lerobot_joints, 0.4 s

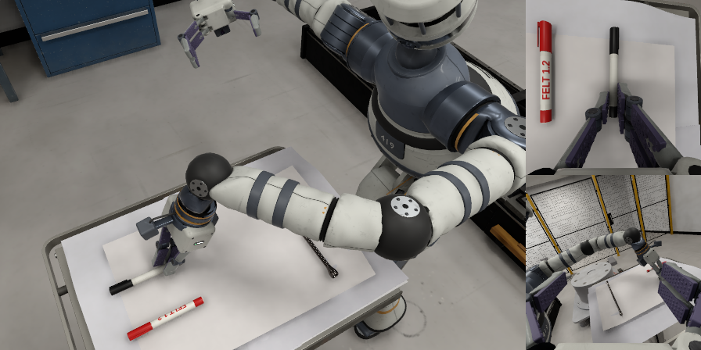R joints 149 95 76 120 -13 -52 135, 361 -204 1047, 28 96 -7, 91 -29 -31, 120. L joints 122 14 88 67 83 72 56, 607 29 814, 37 -15 -92, -1 -99 16, 12. Torso joints 354. Camera 672 487 1512, -33 -59 -74, -87 50 -1
{"right_j1.pos": 149.3, "right_j2.pos": 94.7, "right_j3.pos": 76.3, "right_j4.pos": 119.6, "right_j5.pos": -13.2, "right_j6.pos": -51.7, "right_j7.pos": 135.4, "right_grip.pos": 100, "left_j1.pos": 122.4, "left_j2.pos": 13.7, "left_j3.pos": 88.3, "left_j4.pos": 66.9, "left_j5.pos": 83.2, "left_j6.pos": 72.4, "left_j7.pos": 56.4, "left_grip.pos": 10, "t1.pos": 354.2}

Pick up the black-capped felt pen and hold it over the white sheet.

{"right_j1.pos": 149.3, "right_j2.pos": 94.8, "right_j3.pos": 76.3, "right_j4.pos": 119.6, "right_j5.pos": -13.2, "right_j6.pos": -51.7, "right_j7.pos": 135.4, "right_grip.pos": 100, "left_j1.pos": 123.2, "left_j2.pos": 13.5, "left_j3.pos": 88.7, "left_j4.pos": 66.6, "left_j5.pos": 83.8, "left_j6.pos": 73.1, "left_j7.pos": 56.1, "left_grip.pos": 8, "t1.pos": 354.2}
